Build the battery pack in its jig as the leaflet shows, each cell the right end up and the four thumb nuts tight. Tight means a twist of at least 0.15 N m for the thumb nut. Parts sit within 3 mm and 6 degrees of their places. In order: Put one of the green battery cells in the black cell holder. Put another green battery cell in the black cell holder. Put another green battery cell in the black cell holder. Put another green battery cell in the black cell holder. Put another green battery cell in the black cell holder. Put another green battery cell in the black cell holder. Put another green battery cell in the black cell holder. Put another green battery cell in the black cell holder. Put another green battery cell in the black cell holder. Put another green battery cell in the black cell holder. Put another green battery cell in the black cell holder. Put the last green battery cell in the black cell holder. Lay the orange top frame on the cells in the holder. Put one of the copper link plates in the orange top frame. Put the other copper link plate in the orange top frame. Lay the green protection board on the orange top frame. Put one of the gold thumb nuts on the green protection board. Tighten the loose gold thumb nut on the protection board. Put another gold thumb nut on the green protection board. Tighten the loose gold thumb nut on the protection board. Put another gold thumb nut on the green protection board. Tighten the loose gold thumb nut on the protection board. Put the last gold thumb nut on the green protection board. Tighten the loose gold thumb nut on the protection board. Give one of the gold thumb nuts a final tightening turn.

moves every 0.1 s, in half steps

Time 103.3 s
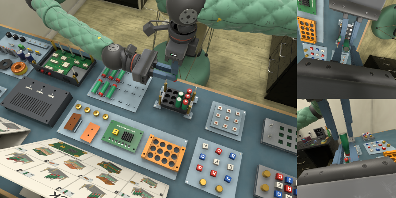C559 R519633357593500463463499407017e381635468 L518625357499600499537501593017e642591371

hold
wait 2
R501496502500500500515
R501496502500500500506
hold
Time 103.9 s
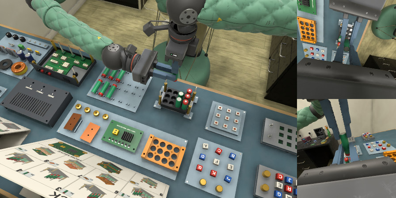C559 R519633357593500463463499407020e381635468 L518625357499600499537501593017e642592371

hold
hold
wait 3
R491498505
R482498509
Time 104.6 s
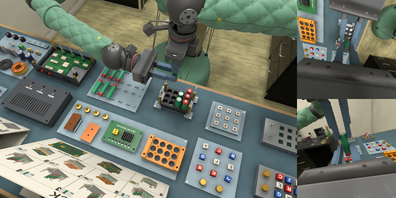C559 R519633357593501463463499407023e380635468 L518626357499600499537501593017e642592371

R473498514 L505498502
R470498518499498503500 L510500505
R466500517496494508500 L515504505
R464500518493490515500 L519504506
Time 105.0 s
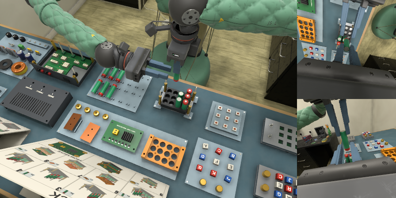C559 R512634360593502464464497407023e377634473 L520626357499600499537501593017e644592372

R467502519492486520500 L524504506
R464500518491484522500 L524506508
R464504518491482522500 L522508509
R461504517489482523500 L520508508
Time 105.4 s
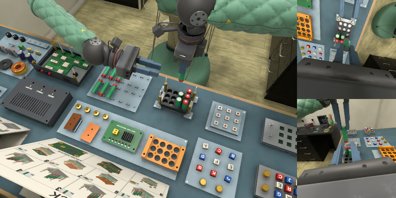C559 R505635363595514474476486404023e374625477 L525628358499600499537501593017e648594373

R459504517490480525500 L517508506
R458504518490480525500e500460500 L513508506
R457504516489480528500 L508512504
R457506512489480528500 L503516503
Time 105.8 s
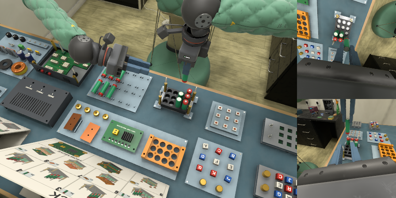C559 R496636366594530485493476403023e373616479 L527631359499600499537501593017e651594373

R457508512489478528500 L501524502
R457506510489478528500 L501524502
R457506512488478530500 L501528502
R458506514488478530500 L501528504
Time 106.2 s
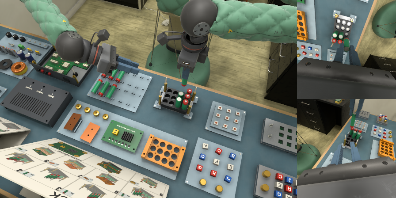C559 R486638368588547496513468406023e374610479 L528637359499600499537501593017e652597373

R460508513488478530500e513468489 L501530502
R459508509488478530500 L501530502e492520496
R460506508488478530500 L499530503
R465504509488478530500 L499522503
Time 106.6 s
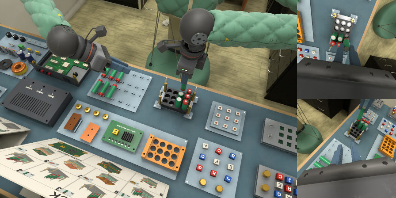C559 R478640369576565504534465413023e375602478 L527643359499600499537501593017e652600373

R467510508488478530500 L501530504
R472508504490478529500 L503526501
R475510501490478529500 L500522500
R478514500487478528500 L498516501
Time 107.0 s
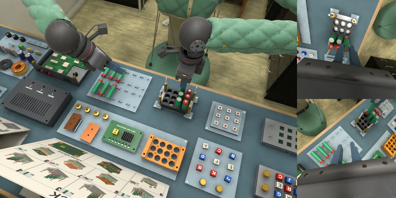C559 R471642370560580509555468423023e378596476 L528649359499600499537501593017e653604373

R480518497487478528500 L499512503
R479522495488478530500 L500508504
R478522493489480528500e524478472 L501504502
R478526493489480528500 L501504502
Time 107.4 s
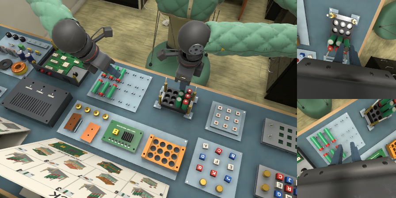C559 R467647368541591509572474435023e381591473 L527652359499600499537501593017e653605373

R480526492489480528500 L501504502
R481528494488480526500 L501502502
R481528494488482526500
R483526496490482525500 L499498503
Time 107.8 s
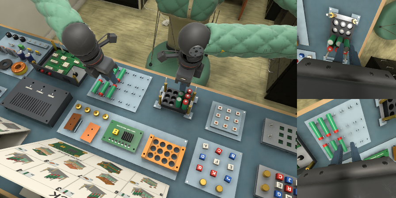C559 R463653366523597506584484448023e384587470 L528653359499600499537501593017e653605373

R485524495489482523500
R485524495491484521500
R488526496491486521500
R490524497492486520500
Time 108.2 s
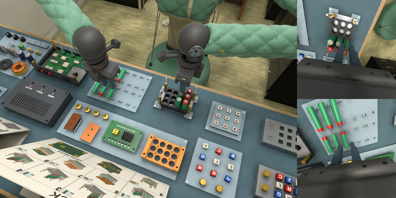C559 R460659365507600501591495459023e386585468 L528653359499600499537501593017e653605373

R495522498494492513500e515500482
R497522499
R499520503
R499520503
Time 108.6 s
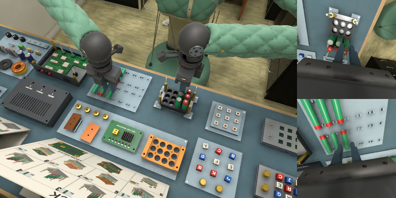C559 R460664364501600499593499463023e387585467 L528653359499600499537501593017e653606373

R499518503
R499518503
R499516503
R499514503
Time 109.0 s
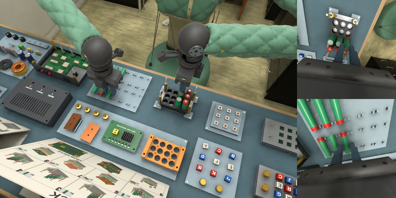C559 R459669364501600499593499463023e387587466 L528653359499600499537501593017e653606373

R501510502
R501508502
hold
R499500503
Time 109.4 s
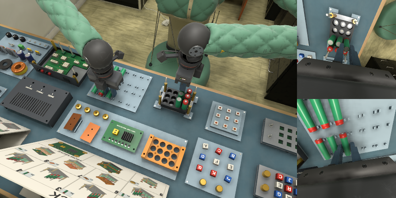C559 R459671364501600499593499463023e387589466 L528653359499600499537501593017e653606373

hold
hold
hold
L501496502
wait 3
L499498503
L499502503
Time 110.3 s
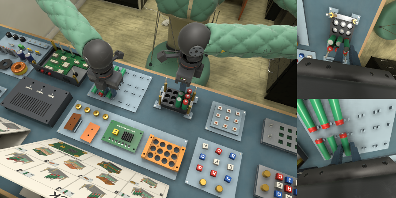C559 R459671364501600499593499463023e387589466 L528653359499600499537501593017e653606373

L499504503
L500504504
hold
L501500502
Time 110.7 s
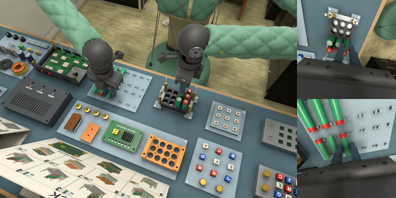C559 R459671364501600499593499463023e387589466 L528654359499600499537501593017e653606373

hold
hold
hold
R499498503500500500477 L499496503500500500515
L499496503500500500507
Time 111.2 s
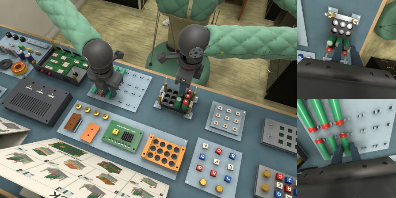C559 R459671364501600499593499463023e387589466 L528655359499600500537501593032e653606373

hold
R501496502
hold
hold
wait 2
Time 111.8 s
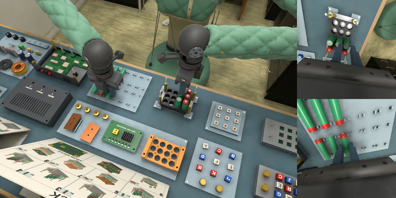C559 R459671364501600499593499463017e387589466 L528655359499600500537501593024e653606373

R499486503 L501490504
R501474502 L501484504e492492496
R501462502 L499476503
R501458504 L499470503
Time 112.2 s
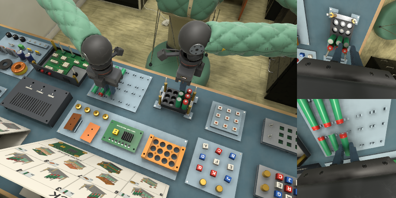C559 R460666364501600499593499463017e387586466 L528651359499600500537501593024e653604373

R505460507504506492500 L499470503
R509458507507510485500 L498466501
R514460508508514480500 L499466503
R517458511509516478500 L500466504500500500508
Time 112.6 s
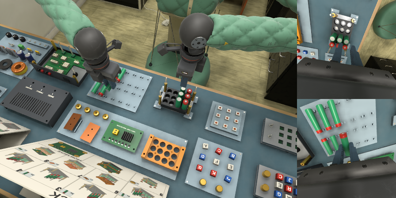C559 R462658365512599503589491455017e386586468 L528645359499600500537501593024e653602373

R519456512511518477500 L499466503
R521458511511518477500e499514503 L497470499
R523460511510518475500 L499470498e487490499
R523462511510518475500 L500470500
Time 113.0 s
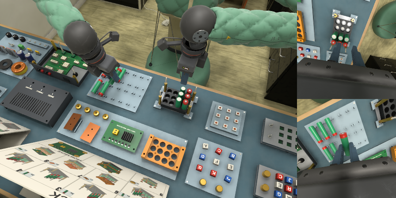C559 R466650367529595508580480443017e384587470 L528639358499600500537501593032e652600373

R526460512510520475500 L497464499
R528466511511520472500 L497472499
R526468507511520472500 L497470499
R526474505512522470500 L497470497
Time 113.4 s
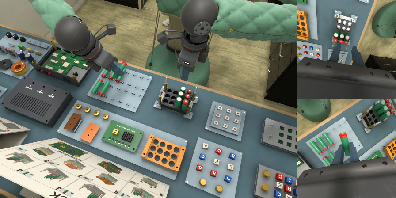C559 R472643369548587510566472430017e381590472 L527633358499600500537501593032e651597373

R527478505512522470500 L497472497
R530484501510520471500 L499476498
R533486498510522471500 L499480498
R535488497512522470500e496538495 L499482498
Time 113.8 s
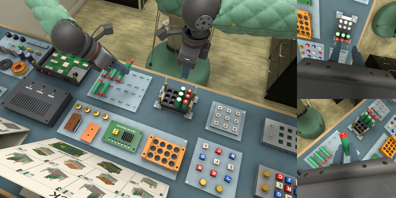C559 R478641369566575507547466419017e379597474 L527629357499600500537501593032e650595373

R537488497512522470500 L496486500
R540488498512522470500 L494490500
R539486496512522470500 L489490500
R540486493512522470500 L486492503e478494493
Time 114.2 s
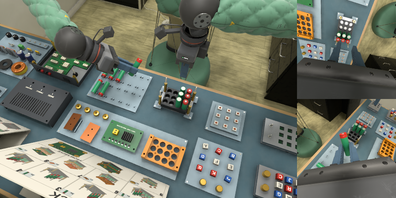C559 R486639368581558502526466410017e377604475 L525627356499600500537501593032e649595373

R542488493510522471500 L484492504
R542488493511522472500 L486492503
R541488491511522472500 L486494503
R543488490510522471500 L486494503
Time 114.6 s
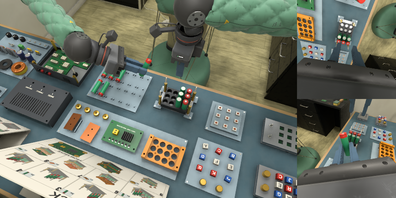C559 R495637366591541493505471404017e376611475 L522627356499600500537501593032e646593372

R541490491510522471500e503546490 L484494504
R539490490511520472500 L484492504
R539488490512520474500 L487494505
R539488490512520474500 L489494504
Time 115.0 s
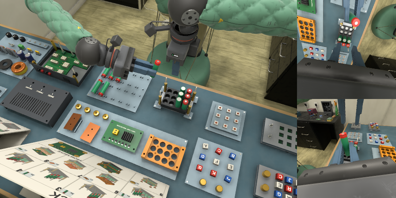C559 R503635363595524482486480403017e376619474 L519626357499600500537501593032e643592372

R535488491510520475500 L491496504
R534492489508518476500 L493496503
R533492490508518476500
R533490490508516476500
